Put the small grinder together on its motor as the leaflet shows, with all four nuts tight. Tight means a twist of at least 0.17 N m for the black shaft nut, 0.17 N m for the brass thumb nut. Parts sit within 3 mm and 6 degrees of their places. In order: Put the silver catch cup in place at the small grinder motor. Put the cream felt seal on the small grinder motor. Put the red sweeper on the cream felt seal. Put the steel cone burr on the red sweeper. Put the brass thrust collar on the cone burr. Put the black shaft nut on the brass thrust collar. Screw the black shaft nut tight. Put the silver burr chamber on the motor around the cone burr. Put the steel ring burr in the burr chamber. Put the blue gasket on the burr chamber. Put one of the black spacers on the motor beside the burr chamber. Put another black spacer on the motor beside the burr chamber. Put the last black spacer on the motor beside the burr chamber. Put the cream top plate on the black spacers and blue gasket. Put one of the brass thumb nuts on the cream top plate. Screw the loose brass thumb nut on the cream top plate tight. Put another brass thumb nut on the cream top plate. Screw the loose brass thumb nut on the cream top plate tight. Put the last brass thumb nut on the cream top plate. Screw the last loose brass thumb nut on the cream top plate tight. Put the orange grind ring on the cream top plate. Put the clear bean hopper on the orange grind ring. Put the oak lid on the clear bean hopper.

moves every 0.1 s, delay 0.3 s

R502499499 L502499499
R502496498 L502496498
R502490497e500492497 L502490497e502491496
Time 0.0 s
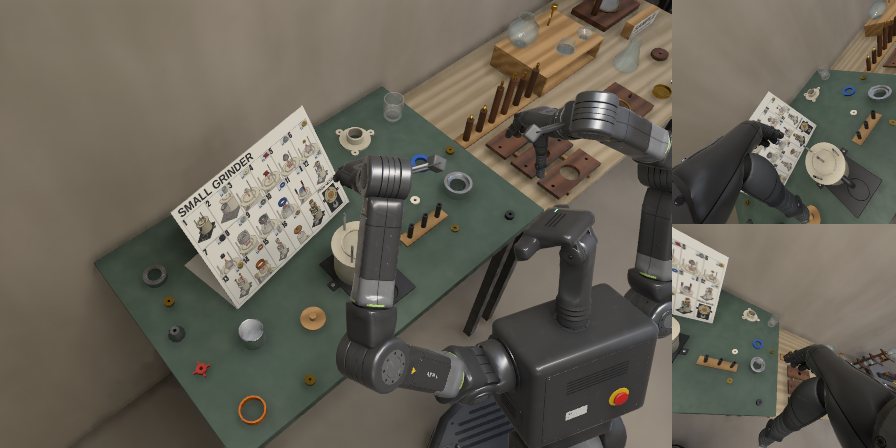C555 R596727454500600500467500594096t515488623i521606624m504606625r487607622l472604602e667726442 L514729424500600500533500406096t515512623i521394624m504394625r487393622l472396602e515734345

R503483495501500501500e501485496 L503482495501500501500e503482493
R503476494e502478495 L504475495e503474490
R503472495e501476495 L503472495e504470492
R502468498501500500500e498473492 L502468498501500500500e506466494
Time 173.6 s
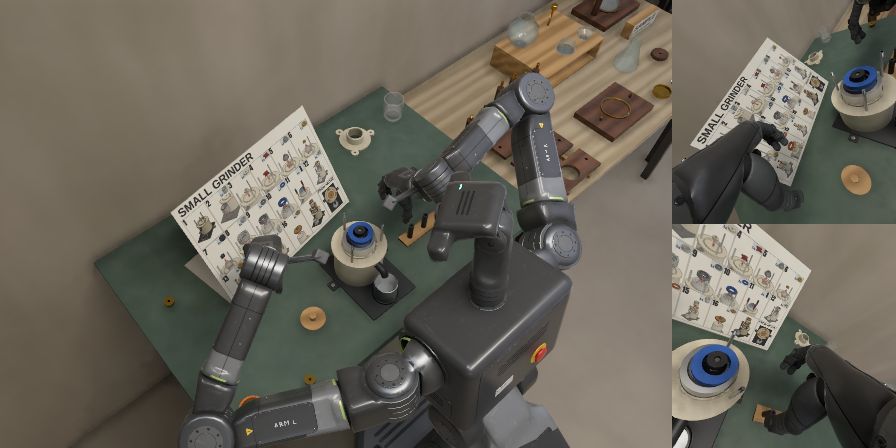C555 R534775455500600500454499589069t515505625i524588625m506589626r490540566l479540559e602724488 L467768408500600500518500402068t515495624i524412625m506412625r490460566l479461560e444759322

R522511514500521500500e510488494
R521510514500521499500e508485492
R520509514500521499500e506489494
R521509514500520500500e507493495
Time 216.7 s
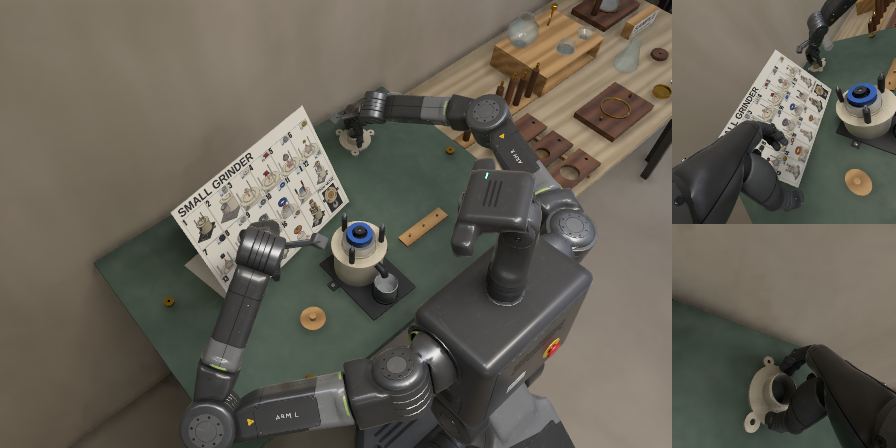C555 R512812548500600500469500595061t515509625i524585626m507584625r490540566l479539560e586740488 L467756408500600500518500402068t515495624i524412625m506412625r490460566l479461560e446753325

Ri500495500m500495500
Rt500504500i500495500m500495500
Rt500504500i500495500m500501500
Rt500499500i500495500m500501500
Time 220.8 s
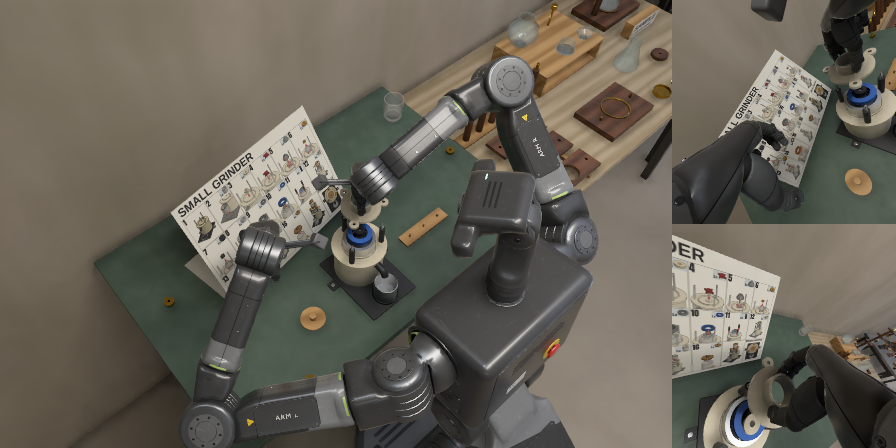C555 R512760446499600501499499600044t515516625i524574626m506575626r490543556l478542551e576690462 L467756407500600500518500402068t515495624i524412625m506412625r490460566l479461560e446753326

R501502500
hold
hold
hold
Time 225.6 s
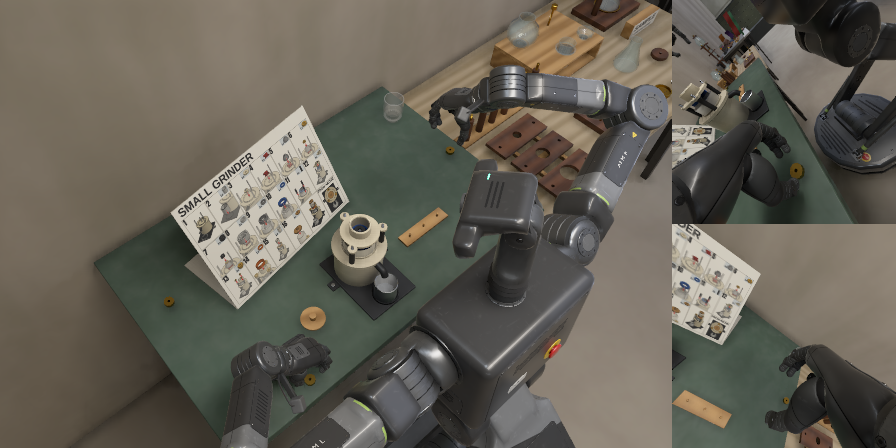C555 R565747490500600500435500576061t515509625i524584626m506584626r490541566l479539560e656721475 L484807366500600501423500436038t515480624i523427625m506427625r490460566l478460560e467730282

hold
R499500500500500499500
hold
hold
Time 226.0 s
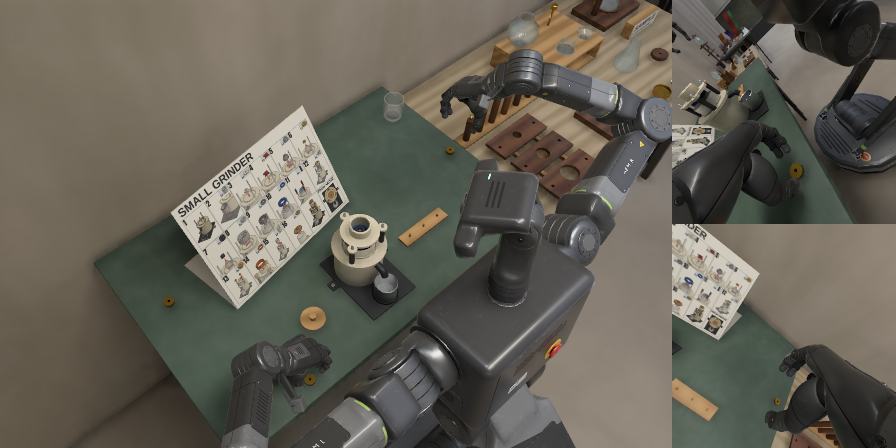C555 R571746495499600500429499571061t515509625i524584626m506584626r490541566l479539560e661727473 L484807366500600501423500436038t515480624i523427625m506427625r490460566l478460560e467730282

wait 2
R498499501
R497500501 L500500501
hold
R499500500
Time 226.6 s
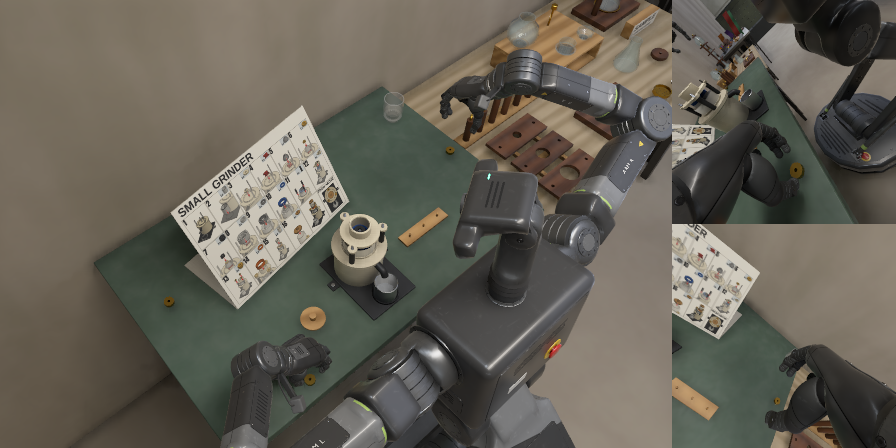C555 R571746495500600500429500571061t515509625i524584626m506584626r490541566l479539560e661727473 L484807366500600501423500436038t515480624i523427625m506427625r490460566l478460560e467730282

hold
hold
L499508500
L498516500499501500500
L498518500
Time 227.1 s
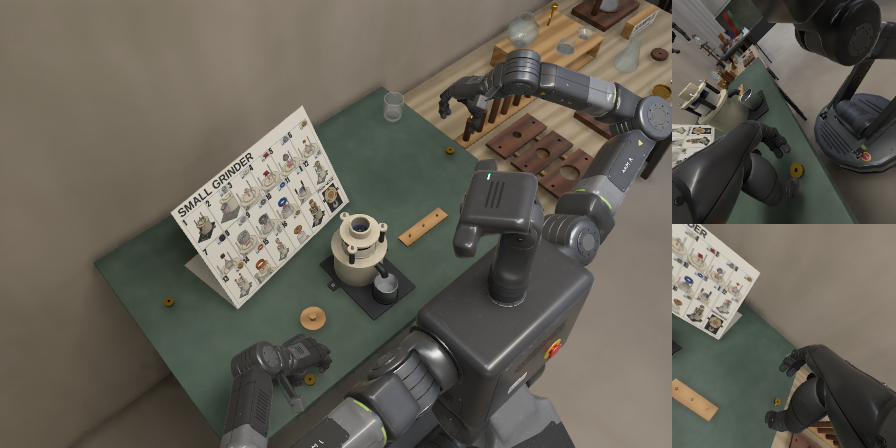C555 R570746495500600500429500571061t515509625i524584626m506584626r490541566l479539560e661726473 L484807366500600501423500436038t515480624i523427625m506427625r490460566l478460560e467731282

L499514500
L499508500
L500503500
hold
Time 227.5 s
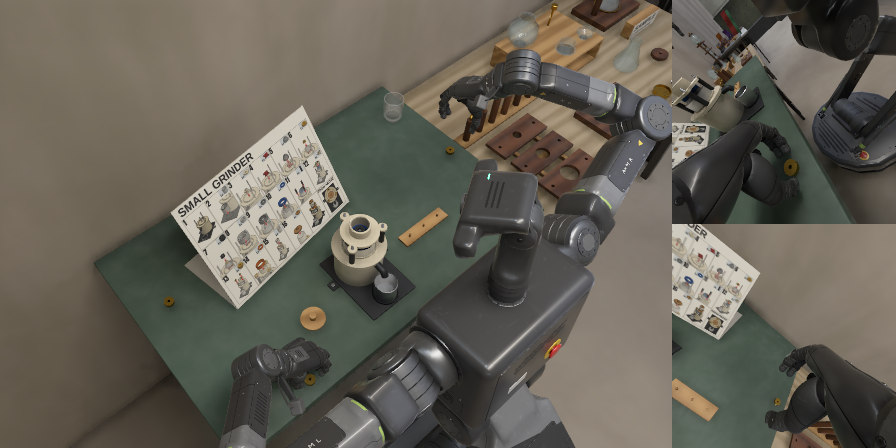C555 R570746495500600500429500571061t515509625i524584626m506584626r490541566l479539560e661726473 L484813366500600500422500437038t515480624i523427625m506427625r490460566l478460560e465734283

hold
Lt500495500i500504500m500505500
hold
Lt500495500i500504500m500505500
Lt500496500i500504500m500505500
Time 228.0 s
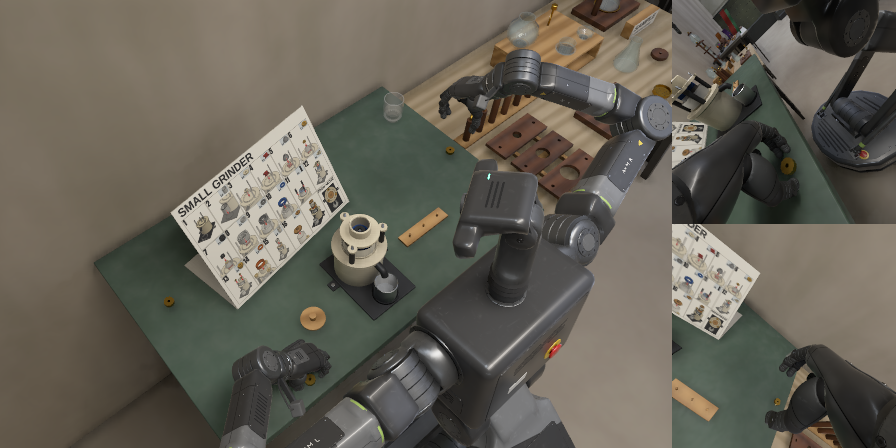C555 R570746495500600500429500571061t515509625i524584626m506584626r490541566l479539560e661726473 L484814366500600500422500437038t515480624i523427625m506427625r490460566l478460560e465735284

Lt500496500i500504500m500505500
Li500504500m500505500
Lt500496500i500504500m500505500
Lt500496500i500504500m500505500
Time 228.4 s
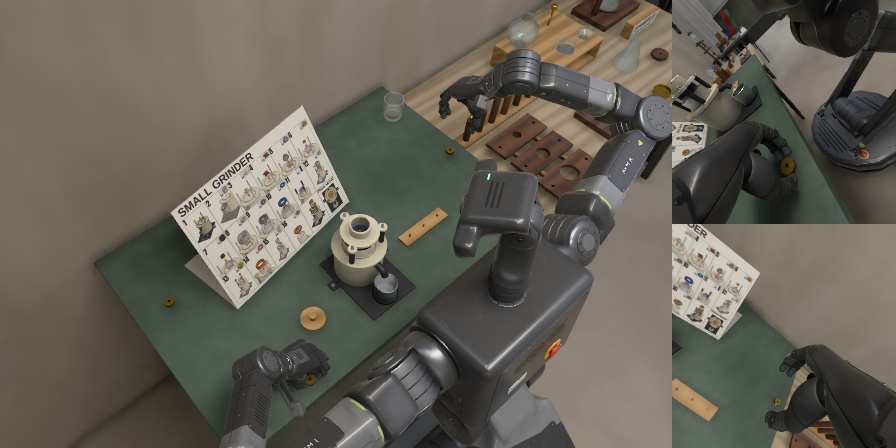C555 R570746495500600500429500571061t515509625i524584626m506584626r490541566l479539560e661726473 L484814366500600500422500437025t515474624i523433625m506434625r490460566l478460560e465735284

Lt500501500i500504500m500499500
Li500502500m500499499
Lt500493498m500504498r500500499
Lt501486497i499503499m500507498r500500497l500500497
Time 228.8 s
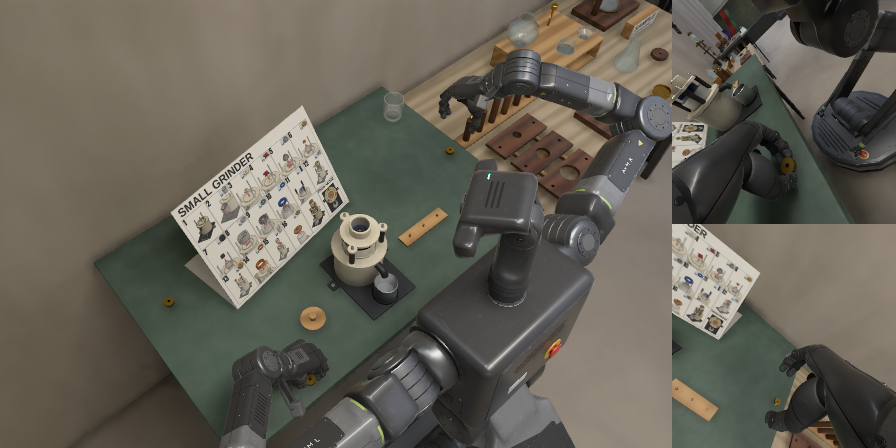C555 R570746495500600500429500571061t515509625i524584626m506584626r490541566l479539560e661726473 L484814366500600500422500437019t516471625i523436625m506438626r490460566l478460560e465735284

Lt500490498i500502499m500505499l501500497
L500498501500499500500t501489497i499504498m500506498r500500497
L500491505500498500500t501488497i499505498m499507497r500500497l501499498
L499481511500496500500l500500498
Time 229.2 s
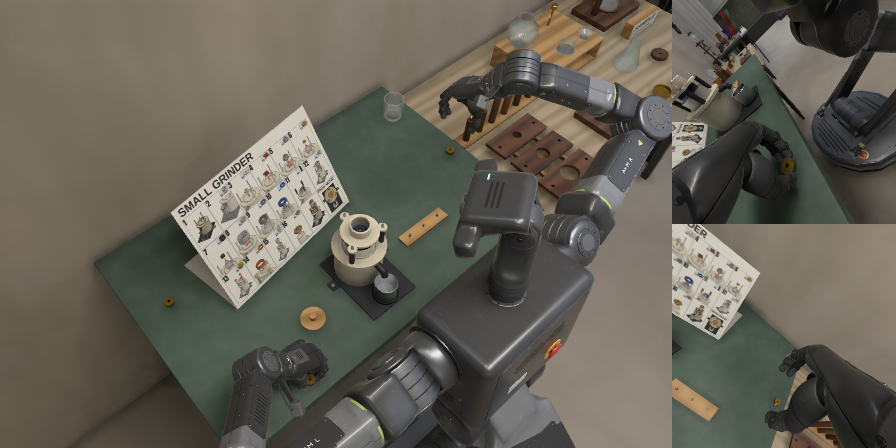C555 R570746495500600500429500571061t515509625i524584626m506584626r490541566l479539560e661726473 L484814366500600500422500437018t516470624i523437625m506438625r490460564l478460558e465735284

L498473526500492500500r500500497l500500498
L497470539500487500500r500500497l500500498
L497469548500484500500
L498468550500482500500t500489497r500499497l500499498
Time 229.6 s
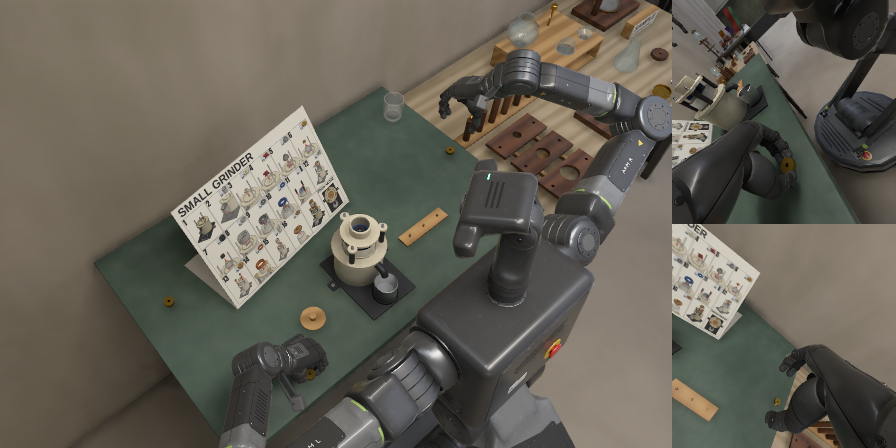C555 R570746495500600500429500571061t515509625i524584626m506584626r490541566l479539560e661726473 L483810369500600500425500434017t516470624i523437625m506438625r490460561l479460555e465734284

L503467550501481500500
L507465549501481500500e479542549
L511464549500481500500t500488497r499499499l500499498e477533558
L512464547500481500500t500489497e480523568
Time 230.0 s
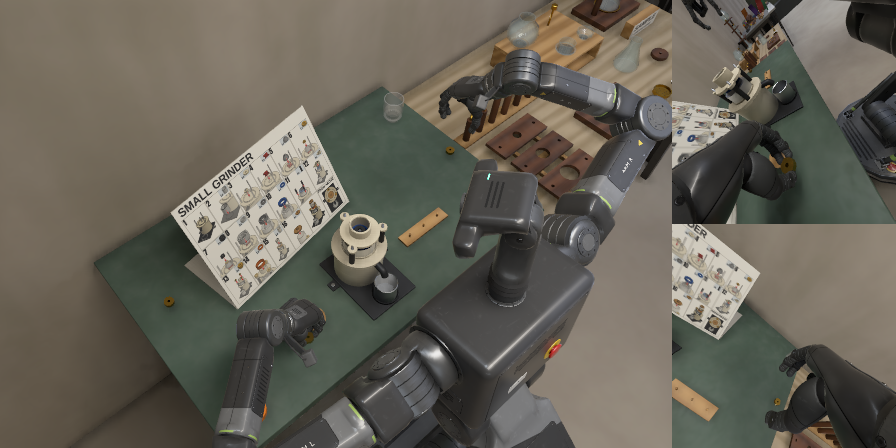C555 R570746495500600500429500571061t515509625i524584626m506584626r490541566l479539560e661726473 L483799385500600500438499422017t516470624i523437625m506439625r490460558l479460553e459749291

L516464546500480500500r500498499
L519464544500479500500
L524464542500479500500t501488497
L528464541501480500500t500489497
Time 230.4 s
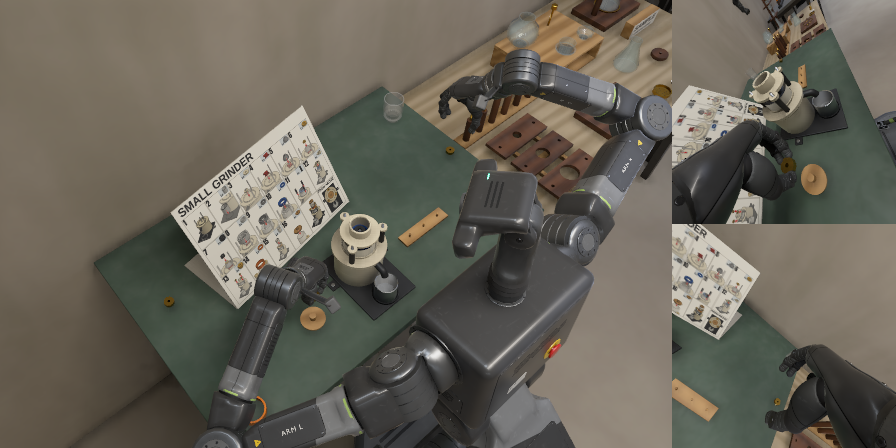C555 R570746495500600500429500571061t515509625i524584626m506584626r490541566l479539560e661726473 L487784406500600500462500407017t515470624i523437625m506439625r490459556l478458551e451762313

L532466538501480500500t501487496i499506498m500507497
L536469536500480500500t500489497i499505499m500506498
L541476533500480500500e515465572
L545483531501480500500e519452563
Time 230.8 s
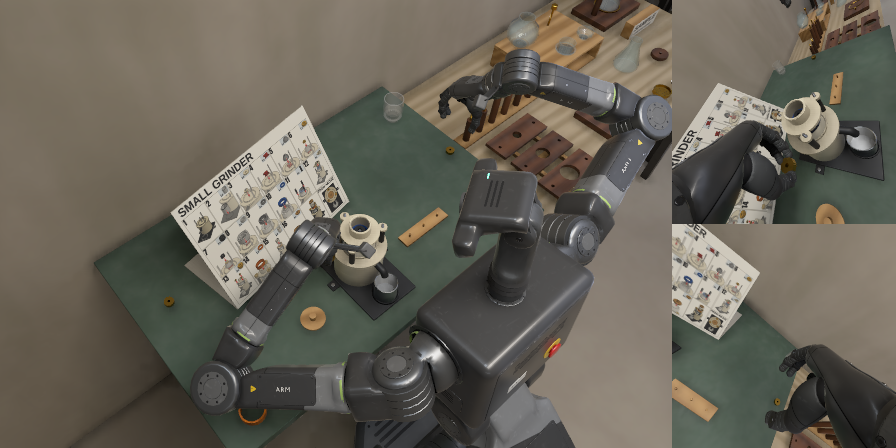C555 R570746495500600500429500571061t515509625i524584626m506584626r490541566l479539560e661726473 L495772420500600500486500401017t515470624i523437625m506439625r490457556l478458551e447762344

L548491528501480500500e523443554
L547498525501481500500t501488496i499506498m500508497e527445547
L536509518500485500500t501486496i499507498e524459534
L520518509500491500500t501484495i499508497m500509496e514486519
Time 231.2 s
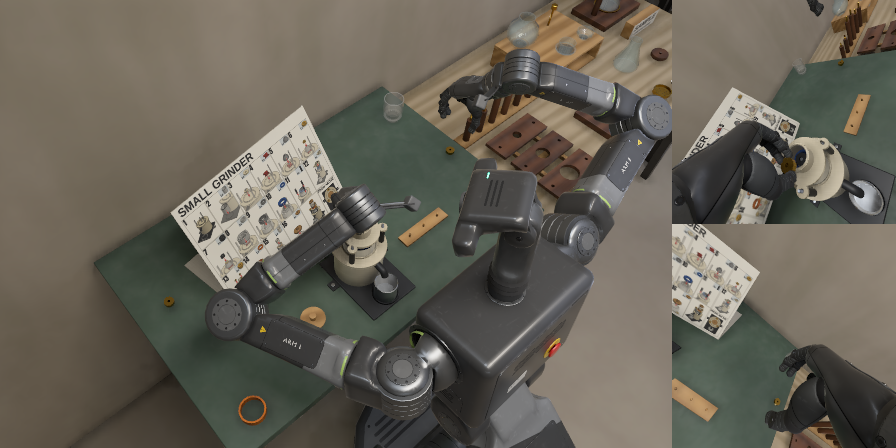C555 R570746496500600500429500571061t515509625i524584626m506584626r490541566l479539560e661726473 L510763434500600500513500401017t515470624i523437625m506438625r490457556l478458551e453749372

L507516503e506500508
L501508500501499499500t501487496i499506498m500508497
L500502499t500489497i499504499m500506498
hold
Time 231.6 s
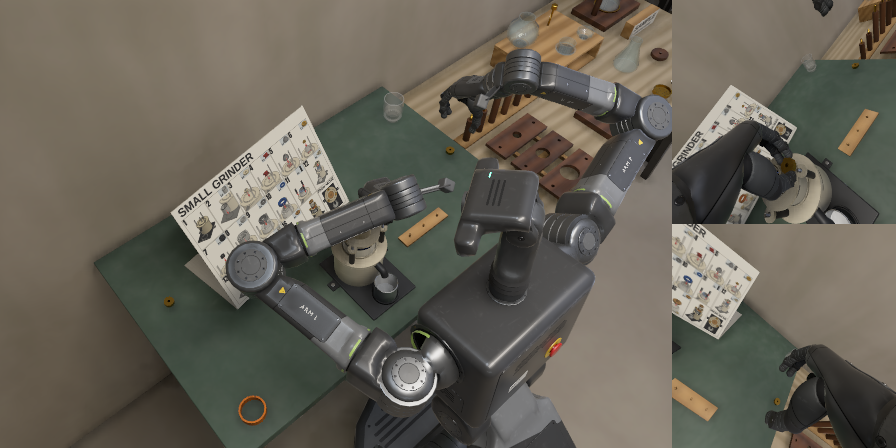C555 R570746496500600500429500571061t515509625i524584626m506584626r490541566l479539560e660726473 L525766442499600499532500405016t515469624i523438625m506439625r490457556l478458551e462733386

hold
hold
hold
hold
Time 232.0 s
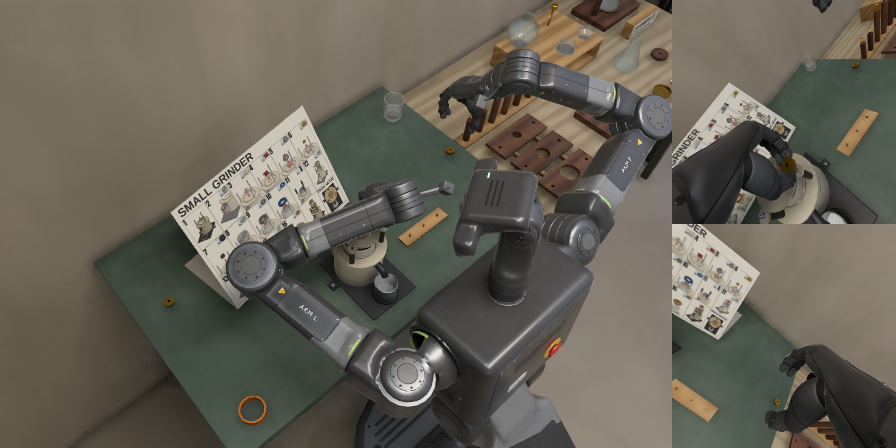C555 R570746495500600500429500570061t515509625i524584626m506584626r490541566l479539560e660726473 L525768442500600500533500406017t515470624i523437625m506439625r490457556l478458551e462734387

hold
hold
L499499497
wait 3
L499500498
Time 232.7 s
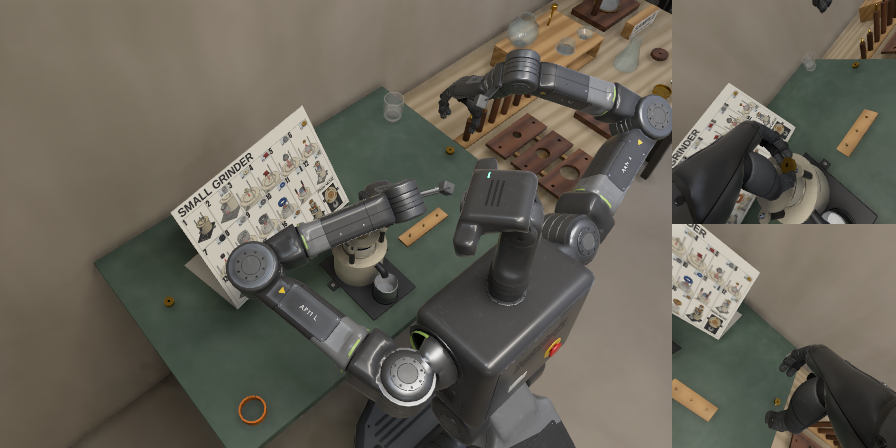C555 R570746496500600500429500571061t515509625i524584626m506584626r490541566l479539560e661726473 L525768442500600500533500406017t515470624i523437625m506439625r490457556l478458551e462734387

L499501497
L498503496m500507497
L498504497
L499506498
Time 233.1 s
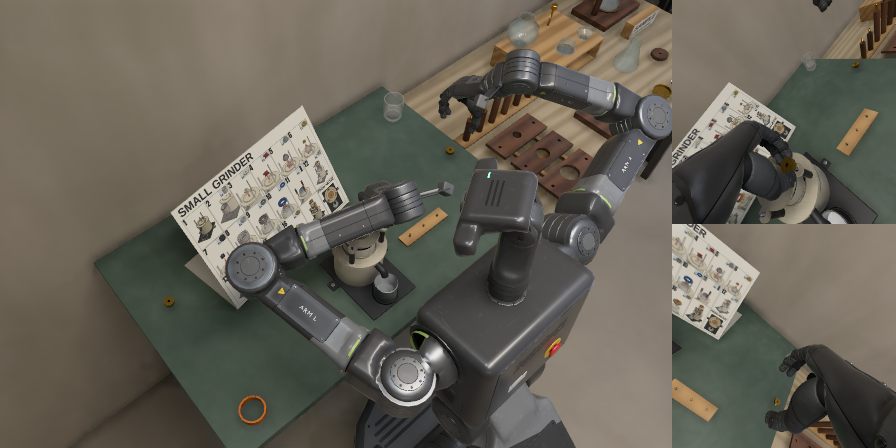C555 R570746496500600500429500571061t515509625i524584626m506584626r490541566l479539560e661726473 L525768442500600500533500406017t515470624i523437625m506439625r490457556l478458551e462734386

L500506499
L500505499
L500503498i499506498m500508496
Lt500490498m500507497
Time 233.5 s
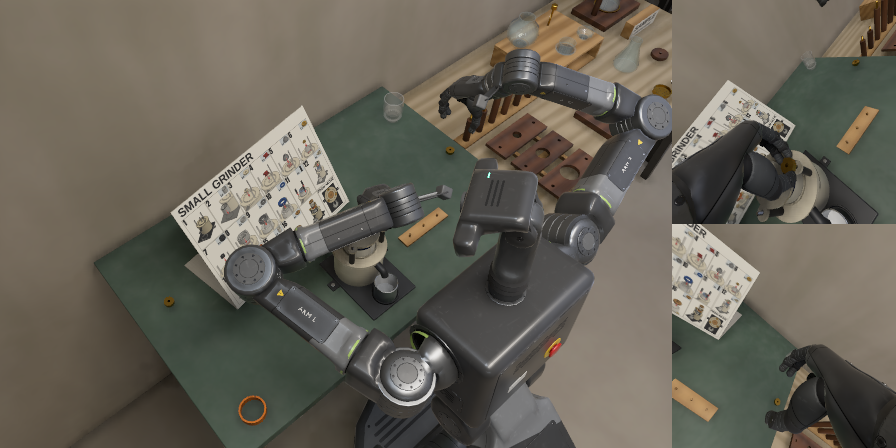C555 R570746496500600500429500571061t515509625i524584626m506584626r490541566l479539560e661726473 L524770441500600500533500406017t515470624i523437625m506439625r490457556l478458551e461735386

Lt500489497
Lt500487496i499507498m500508497
Lt500485496i499508498
Lt500485495m500509496
L499499498500510500500i499509497
L499499499500529500500
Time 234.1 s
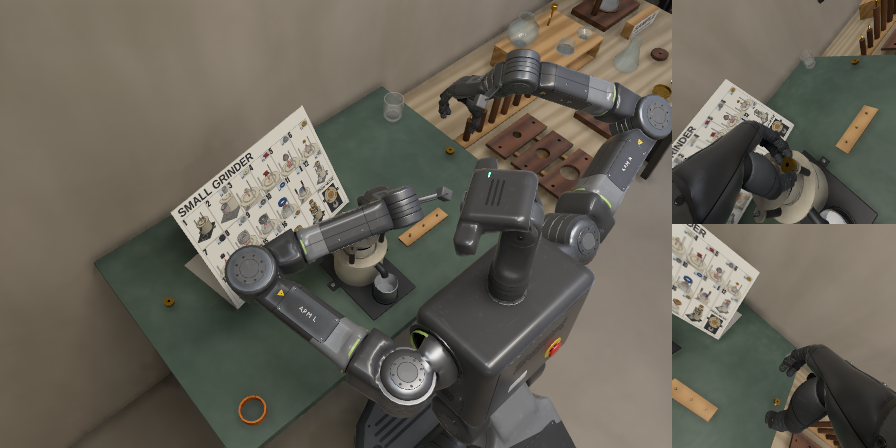C555 R570746496500600500429500571061t515509625i524584626m506584626r490541566l479539560e660726473 L525772442500600500533500406016t515469624i524437625m506439625r490457556l478458551e461736386

L499499499500545500500
L498499499500552500500
L499499500500553500500
L499499500500552499500
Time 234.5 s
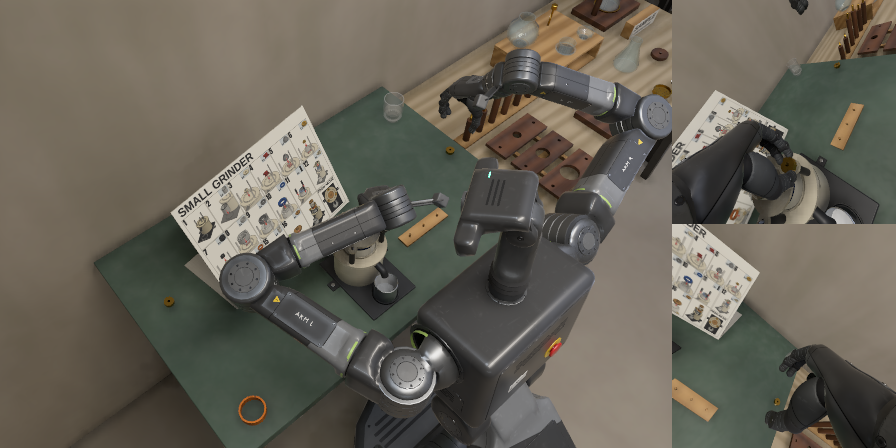C555 R570746496500600500429500571061t515509625i524584626m506584626r490541566l479539560e660726473 L525772442499600500511500401015t516469624i524438625m506440625r490457556l478458551e459738383

L499499500501542499500
L499499500501524499500
hold
hold
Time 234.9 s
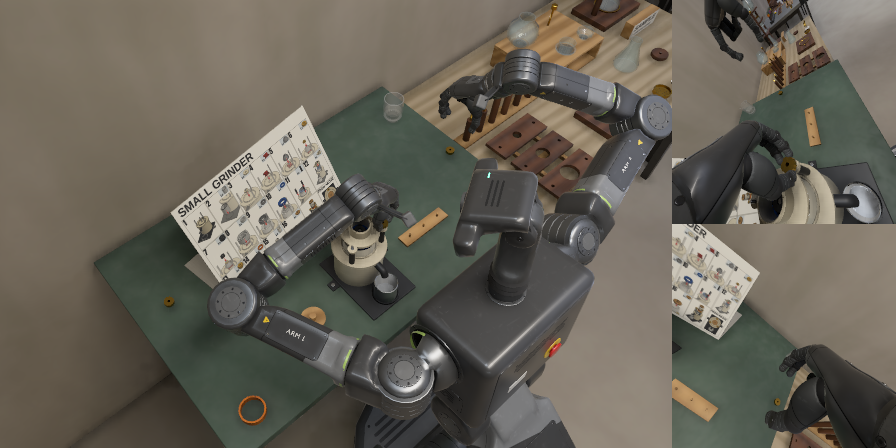C555 R570746495500600500429500571061t515509625i524584626m506584626r490541566l479539560e661726473 L524772442499600499445499416015t516469624i524437625m506440625r490457556l478458551e454745374

hold
Lt499491498i498505499m500505498
Lt500497499i499502499m500502499
Lt500501500i500499500m500499500
L499498499t500501500m500499500
L500492498t500501500i500498500m500498500
L501485497t500502500i500498500m500498500
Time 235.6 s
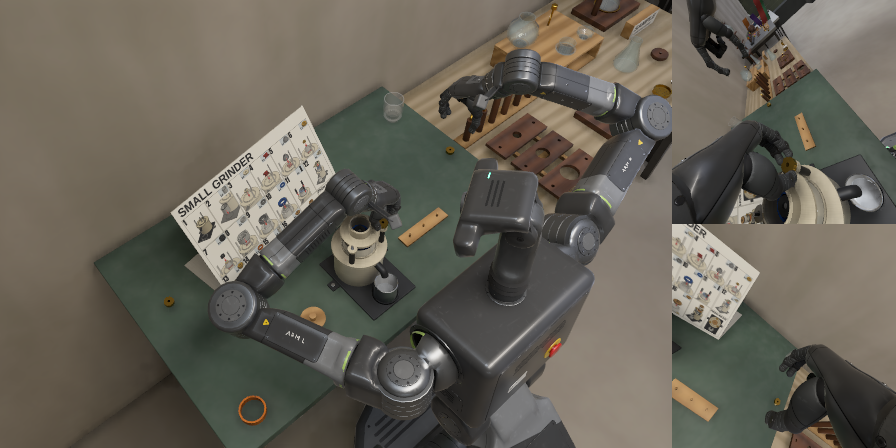C555 R570746495500600500429500571061t515509625i524584626m506584626r490541566l479539560e661726473 L524772442500600500435500424017t516470624i524437625m506439625r490457556l478458551e454747374

L502486497t500503500i500498500m500497500
Lt499502500m500496500r500501502l500501502
Lm500496500r500501504l500501503
Lr500503505l501502506
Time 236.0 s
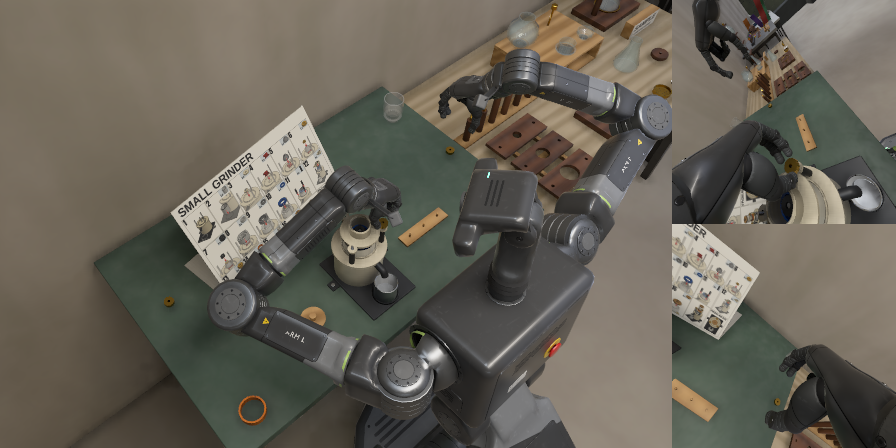C555 R570746496500600500429500571061t515509625i524584626m506584626r490541566l479539560e661726473 L525768442500600500435500424021t516472624i524434625m506437625r490457556l478458551e454746374

Li499499500r500501506l500501504
L500500499500489500500t499495500i499504500m501504500r500501506l501501506e499492499
L501500500500469500500
L501500501500452500500t500495500i500504500
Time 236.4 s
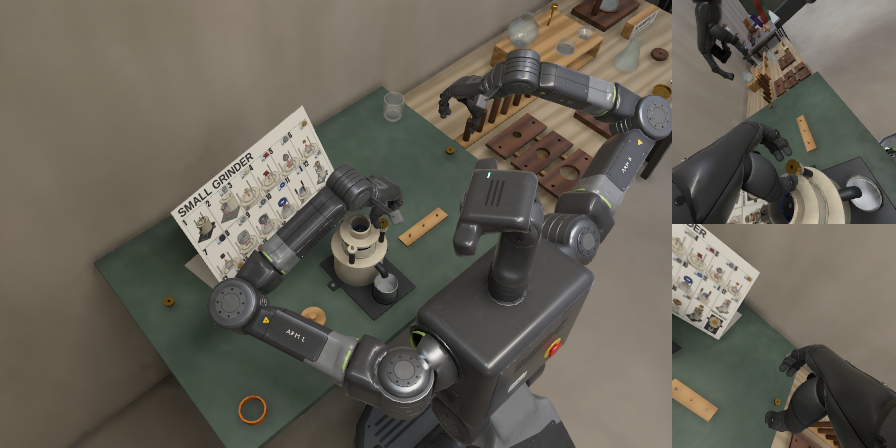C555 R570746496500600500429500571061t515509625i524584626m506584626r490541566l479539560e661726473 L525768442500600500435500424026t516474624i524433625m506433625r490460561l478460555e454745374

L501499501501444500500t500496500i500504500m500504500
L500499500501441500500t501492498i500504499m500503499l500500499
L499499499501441500500t500499500i500501500m500500501l500501500
L500499499500440500500t500495499i500502500m500502500e532458535
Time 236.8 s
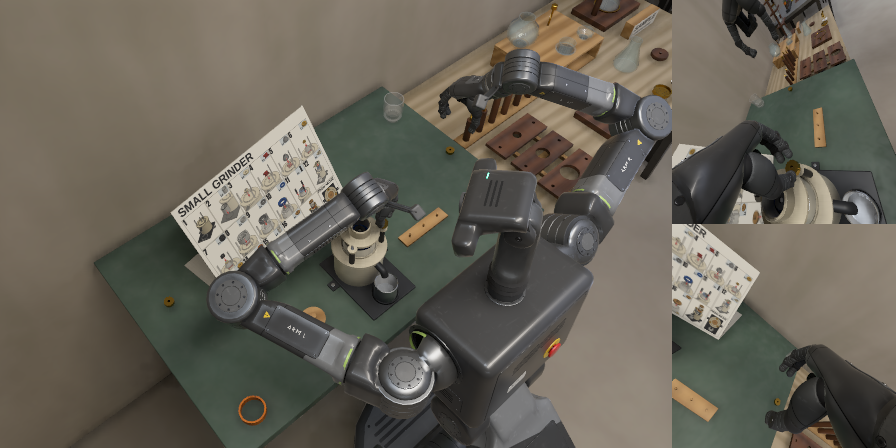C555 R570746496500600500429500571061t515509625i524584626m506584626r490541566l479539560e660727473 L525768442500600499464499407017t515469624i523437625m507437625r490460565l479461560e454740375

Re502497498 L500500499500441500500t501486495i499507498m499507497r500500498l500500498e542437530
L499499498500441501500t500499500i500501500m500501500r499500500l500499500e550425522
L498499497500440501500t500506502i500498501e556431518
L498500498500462501500l500500501e538459510
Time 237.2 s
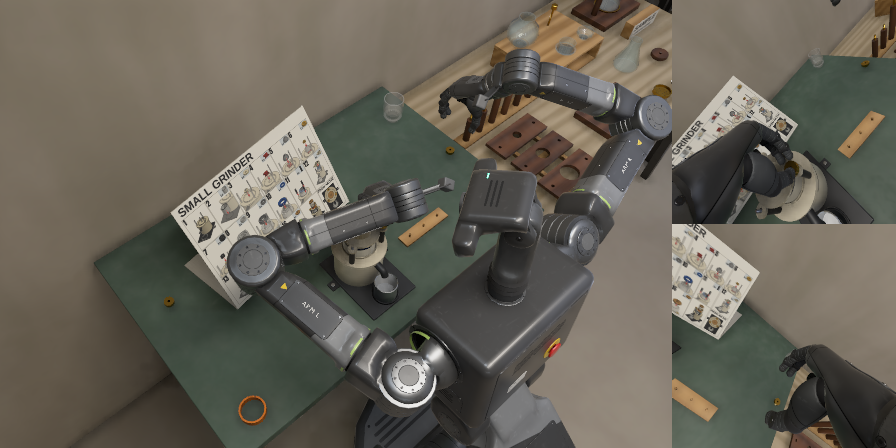C555 R570746496500600500429500571061t515509625i524584626m506584626r490541566l479539560e660727473 L525769442501600500541499409011t515465624i524440625m507439625r490460566l479461560e463729387

L499504499500506500500r500500501
L499507499499545500500e470507477
L499505499500564499500e455516464
L500505499500566500500t499501500e454523461
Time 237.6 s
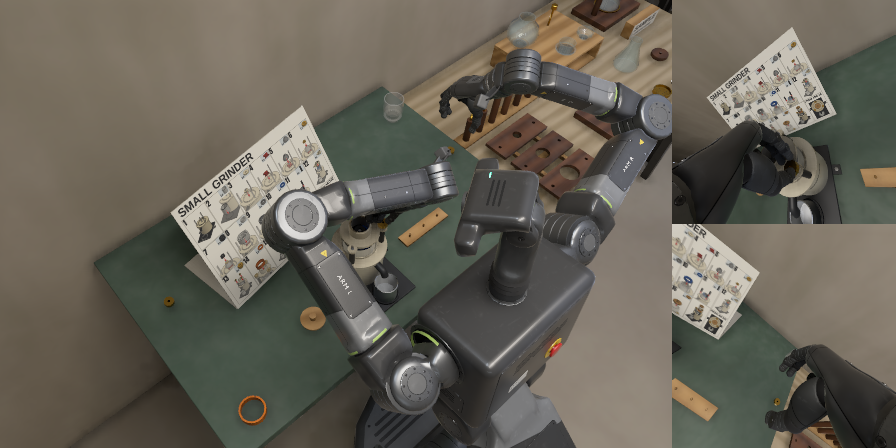C555 R570746496500600500429500571061t515509625i524584626m506584626r490541566l479539560e661725473 L525769442500600500591500457010t515465624i523440626m507440625r490460565l478461559e480704393

L501505499500563500500t498501500m500497503e457530462
L501505499500560500500t497501500m500496503e464533466
L500504499500556500500e470531470
L500505498500551499500t497500500m500495503e479530480
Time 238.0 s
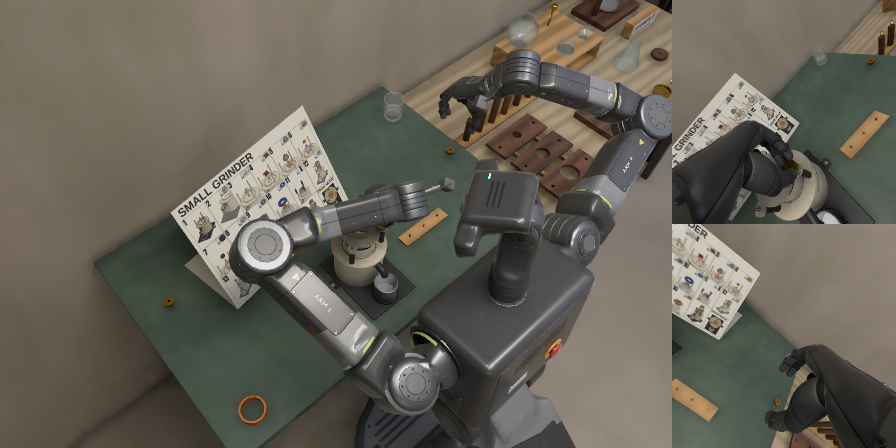C555 R570746495500600500429500570061t515509625i524584626m506584626r490541566l479539560e661725473 L525770442500600500544500410010t517466624i523440626m506442623r490460566l478461559e467708382

L499505498500549499500m500494504e486529489
L499504499500548499500m500493504e490536499
L499504499501548499500m501493504e494549509
L499505499500552499500m501492504e502566523
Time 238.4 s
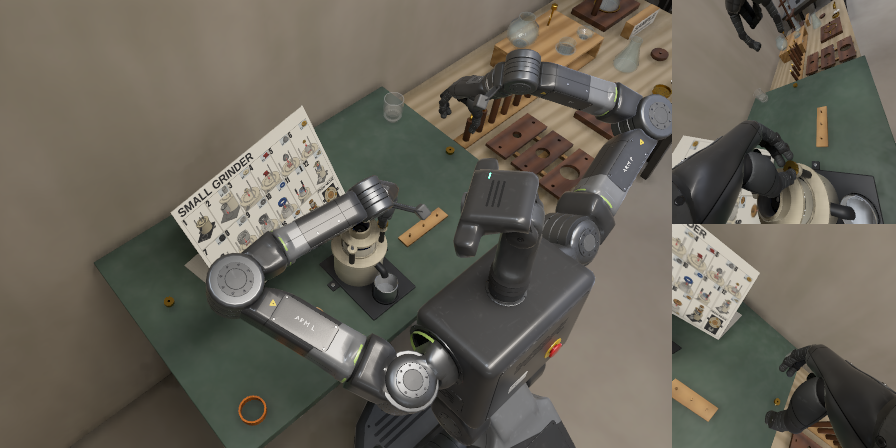C555 R570746495500600500429500571061t515509625i524584626m506584626r490541566l479539560e661725473 L525770442499600499471499404011t516467624i523440626m506443624r490460566l478461559e456719371

L499505499500557499500m501491504e512559532
L500503499500542499500t498501500m501490504
L500500500500500500500
L499497500500463500500m501489505
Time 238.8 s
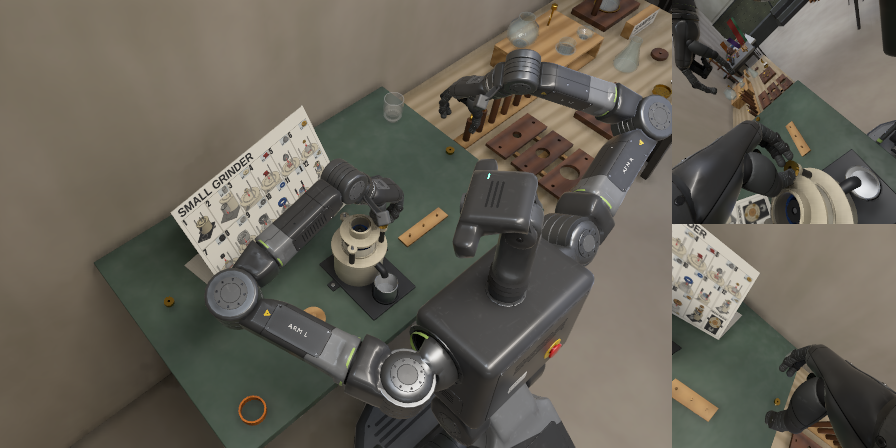C555 R570746495500600500429500571061t515509625i524584626m506584626r490541566l479539560e661726473 L525769442499600500414499449010t515466624i523440626m506443624r490460566l478461559e453735373

L499497499501447500500m500491504
L499497498501445500500m499503498
L500498499501447500500t502500500m499507497e500470494
L500498500501448499500e506466502
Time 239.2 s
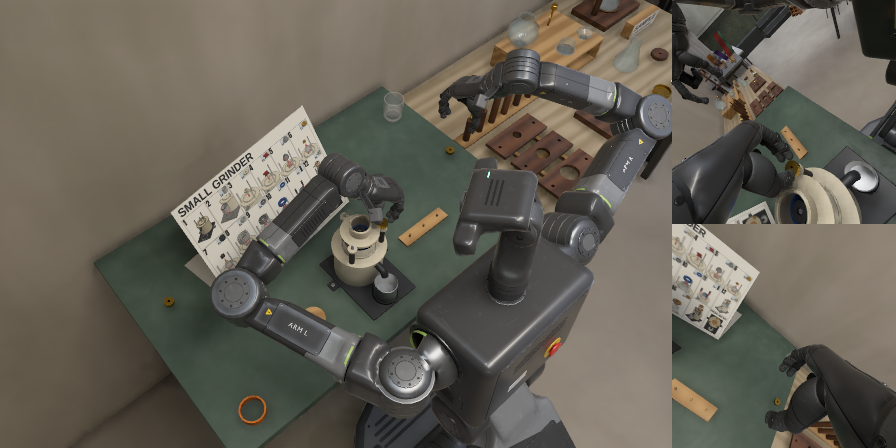C555 R570746496500600500429500571061t515509625i524584626m506584626r490541566l479539560e661726473 L525769442499600499418499443015t513467624i523440626m507433628r490460566l478461559e455741376

L500498499501448499500m500503499
L499498499500445500500
L499499499500442500500e528469534
L499499499500438500500
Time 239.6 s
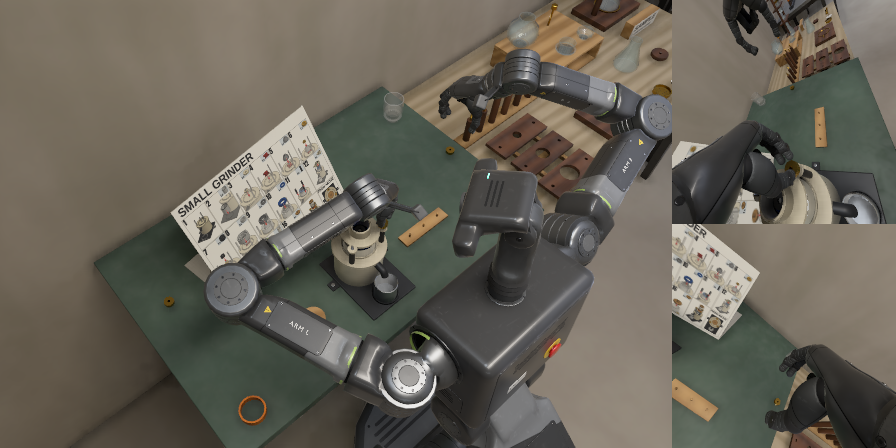C555 R570746496500600500429500571061t515509625i524584626m506584626r490541566l479539560e661726473 L525769442500600500475500403013t515467624i523440626m506439626r490460566l478461559e454730373

L500499498500435500500e546467541
L500500498500433501500e557452535
L499499498500439501500e559447523
L499501498500477501500
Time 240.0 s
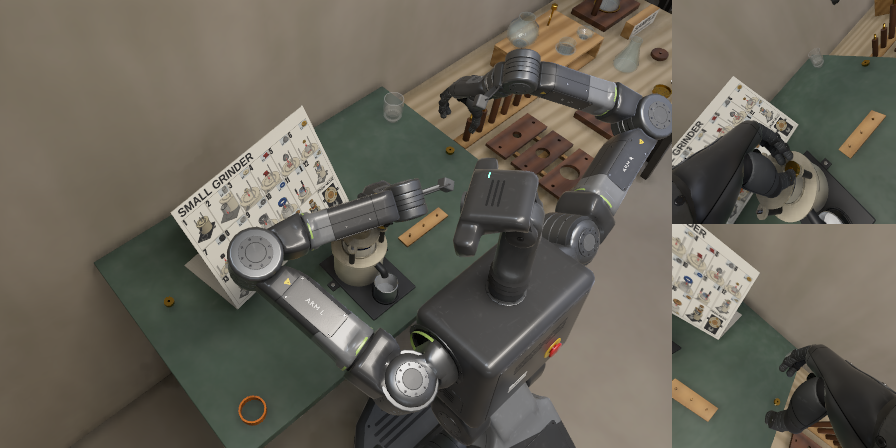C555 R570746496500600500429500571061t515509625i524584626m506584626r490541566l479539560e661725473 L525769442501600500550499414012t515467624i523440626m506439626r490460566l478461559e464718383

L500506498500524500500
L499507498499557500500
L499504498499566499500
L500503498499564500500
